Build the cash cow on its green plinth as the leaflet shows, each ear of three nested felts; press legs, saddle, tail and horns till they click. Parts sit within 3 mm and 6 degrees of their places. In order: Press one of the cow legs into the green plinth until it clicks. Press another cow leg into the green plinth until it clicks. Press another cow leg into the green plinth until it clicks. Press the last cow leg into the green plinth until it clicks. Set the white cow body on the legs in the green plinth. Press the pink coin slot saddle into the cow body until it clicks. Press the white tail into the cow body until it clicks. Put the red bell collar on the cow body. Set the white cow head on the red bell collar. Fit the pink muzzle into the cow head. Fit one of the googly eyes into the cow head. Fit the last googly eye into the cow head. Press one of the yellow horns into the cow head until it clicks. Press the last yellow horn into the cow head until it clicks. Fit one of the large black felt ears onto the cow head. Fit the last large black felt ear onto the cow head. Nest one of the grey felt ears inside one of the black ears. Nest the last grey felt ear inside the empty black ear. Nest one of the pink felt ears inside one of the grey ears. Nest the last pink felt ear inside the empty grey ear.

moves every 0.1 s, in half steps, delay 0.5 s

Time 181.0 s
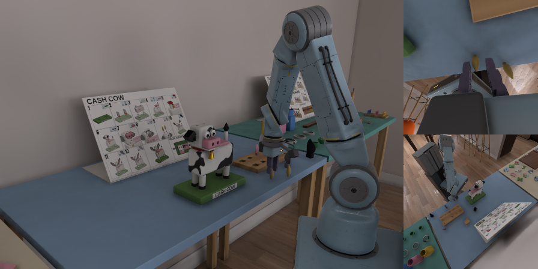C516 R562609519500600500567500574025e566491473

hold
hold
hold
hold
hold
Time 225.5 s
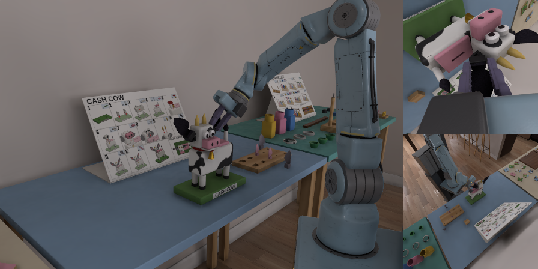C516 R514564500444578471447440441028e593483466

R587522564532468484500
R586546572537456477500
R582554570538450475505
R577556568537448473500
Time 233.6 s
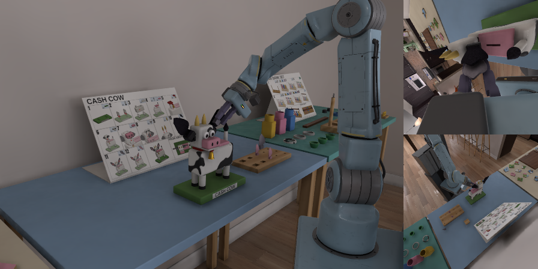C516 R513557500439572467551568552018e595483464

hold
hold
R495506496
R493512492
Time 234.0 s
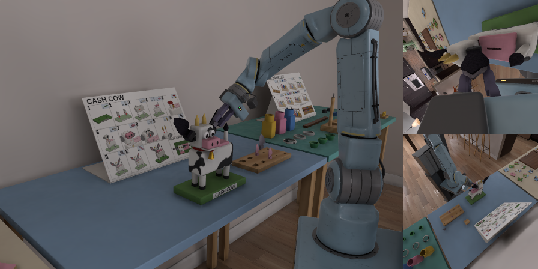C516 R512558499439572467551568553018e595483465

R494510493
hold
hold
hold
R500500500500500500514
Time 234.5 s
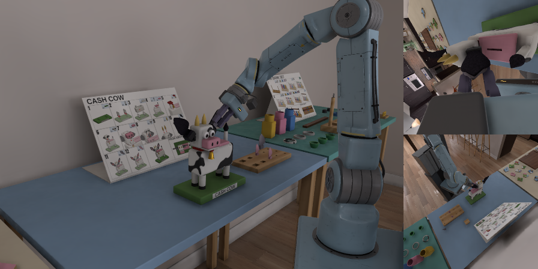C516 R511560498439572467551568553018e595483466

R500500500500500500505
hold
hold
hold
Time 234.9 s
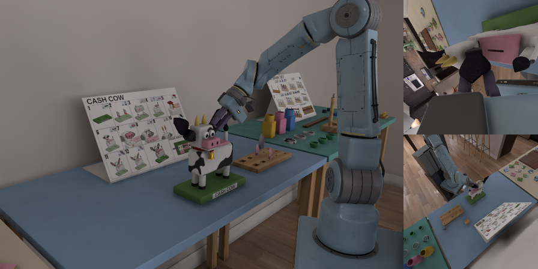C516 R511560498439572467551568553018e594483466

hold
hold
R500498500
R502494501
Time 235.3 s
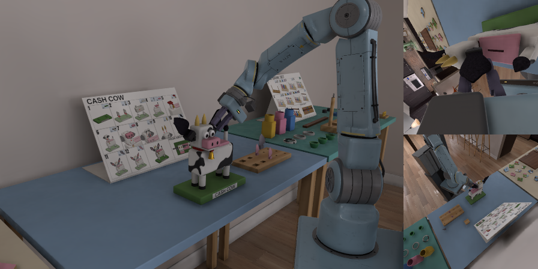C516 R511560498439572467551568553023e594483466

R503492503
R503494503
R503498503
R503502503503498499488
R505506504506498496500
R504506502507500494500
R499506497504500495500
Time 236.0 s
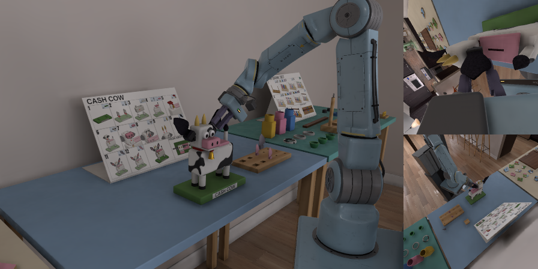C516 R512559498439572467551568553023e595483465

R495506496504500495500
R495508496504500495500
hold
R499502497
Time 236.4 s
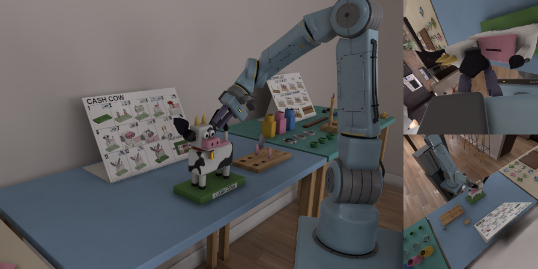C516 R512560499440574469552565555011e594483465

hold
hold
R498502499
R500500500
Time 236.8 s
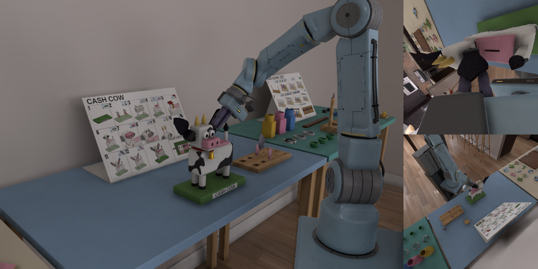C516 R512561498443577471554562557011e594483464

R504496500
R517482501
R536464503
R553462519501500498500
R562474548503502493500
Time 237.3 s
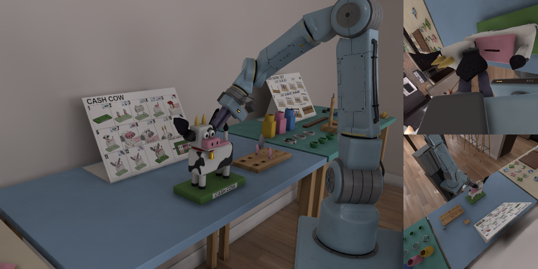C516 R512561498443577471554562557011e594483464

R564496577507506490500
R560522600508508486500
R558540614510510483520e525510590
R555546617511510481500
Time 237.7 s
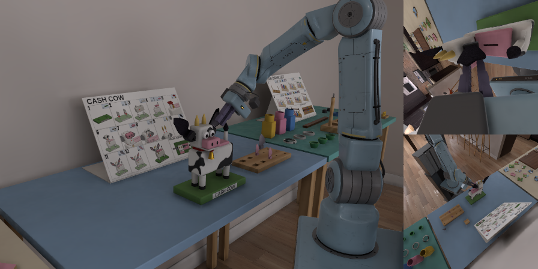C516 R517556499443577471554562557011e594482456

R556546618514512478500
R555552617515514476500
R554552612514514478500
R554552612516516479500
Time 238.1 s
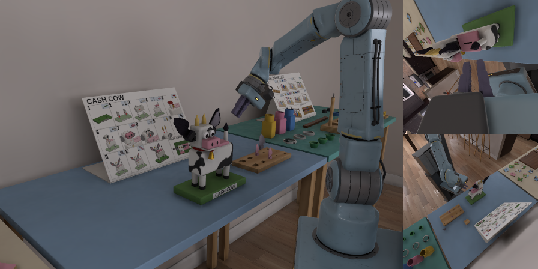C516 R532558520450584479563552557012e598483467

R555554617519516478500
R553554616518516480500
R552554613515514481500e497538573
R552556613515512482500e497544573
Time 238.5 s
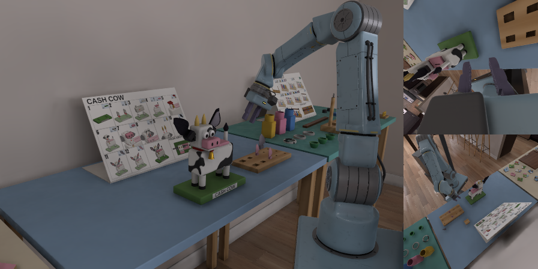C516 R543567542461592491574537556031e602488485

R550558613516512485500e496548573
R547556609515512487500
R541550593512510488500
R530540570509506491500
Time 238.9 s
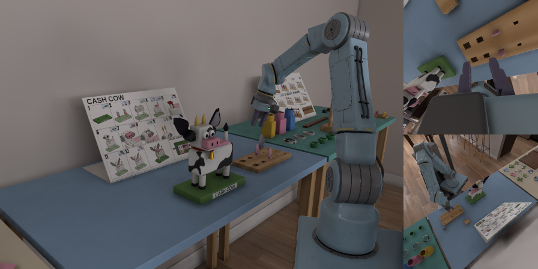C516 R554579567475597505585519550031e601495501

R517524545507504494500
R507510519
hold
hold
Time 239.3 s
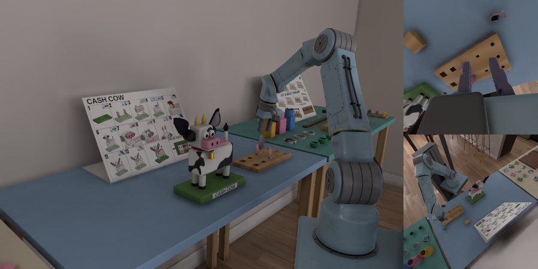C516 R566592592488598517590503543031e600506516

hold
hold
hold
hold
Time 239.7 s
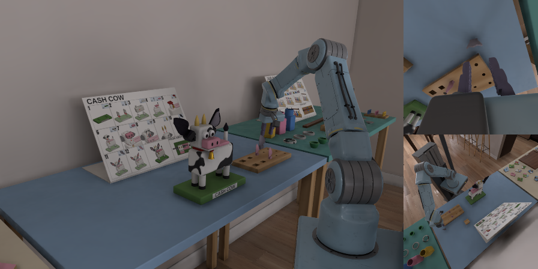C516 R569595598491598520591500542031e599509520

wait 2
R498520505
R493542510
R492554512
R495550511
R496544509
R497534507
R500520504
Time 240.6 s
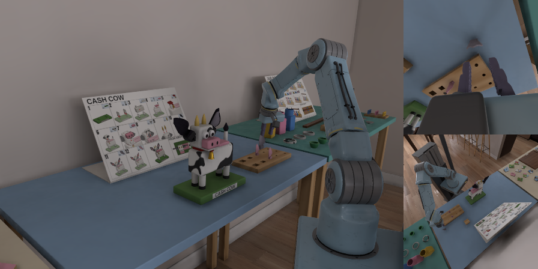C516 R568598599491598520591500542031e598511522

R503506503
hold
hold
R500500500500500500484
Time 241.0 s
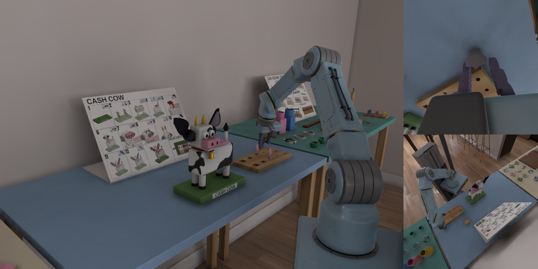C516 R567608601491598520591500542031e597516527

hold
hold
hold
R500500500500500500493
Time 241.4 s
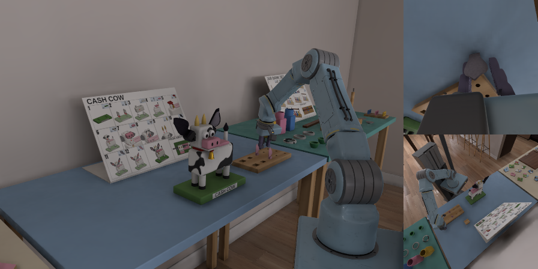C516 R567610602491598520591500542031e597516527

hold
hold
hold
R500464500
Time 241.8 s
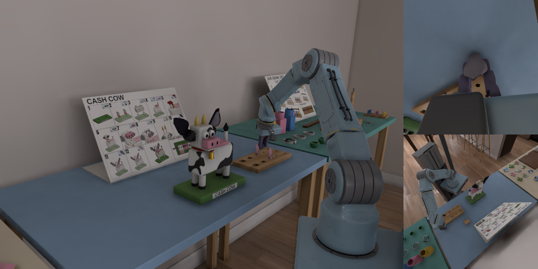C516 R567610602491598520591500542018e597516527

R500424500
R501390498
R500376500e509462460
R500364500
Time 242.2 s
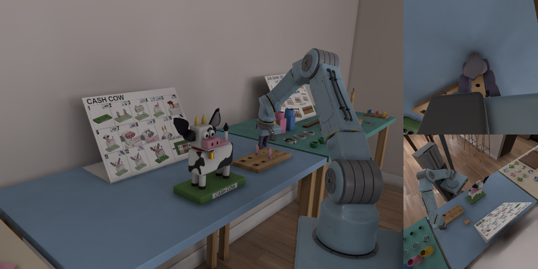C516 R567609602491598520591500542018e597516527

R502366501
R500364500
R501368498
R497368492
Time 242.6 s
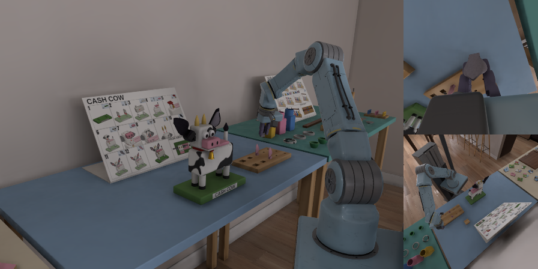C516 R567588602491597521591500542018e598509520

R488378477501498498500
R465420440505496494500
R444464405509492489500e487442408
R437488386513490486500e489440394
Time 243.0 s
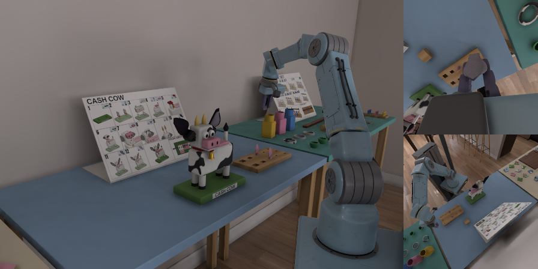C516 R568558602491597520591500542018e597504513

R436498385513490486500e488450396
R434500384511492485500
R435500383511492485500
R436498385510490487500
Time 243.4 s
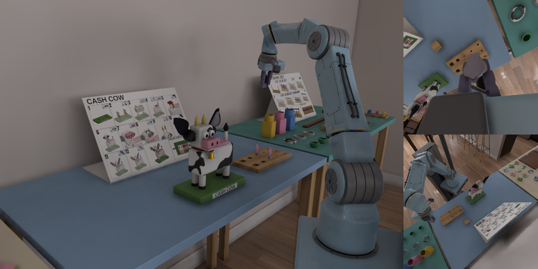C516 R561540589494597524589494545018e594496501

R434498384510490487500
R433498386511492485500
R435500387509492484500
R434500384509492484500
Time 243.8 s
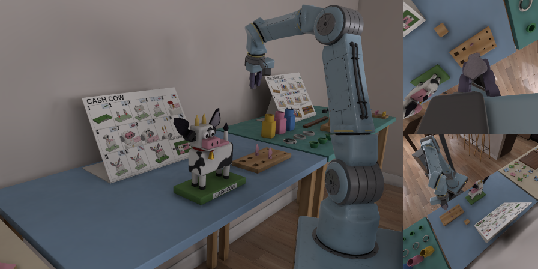C516 R545540560504594534584479550018e591486479

R434498384511492485500
R434500384509490484500
R434500384508490486500
R434500384509492484500
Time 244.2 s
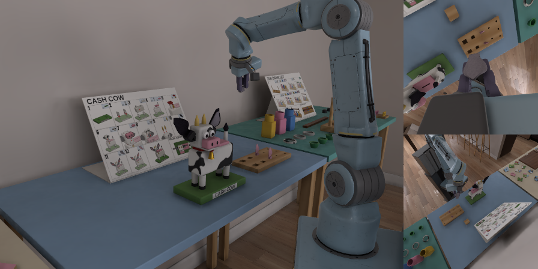C516 R531540535511590543577465553018e589484465

R434498384509494484500e449512521
R432500384509492484500
R435502387507492484500
R433504386507492484500
